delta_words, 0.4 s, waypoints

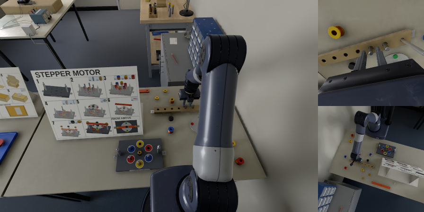R 170 701 538, 0 100 -1, 100 0 7, 28. Base. Head -3 53. Camera 758, 0 80 60, 100 0 0

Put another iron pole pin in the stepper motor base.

R down 10 tipaway 0 B500500500 E500500
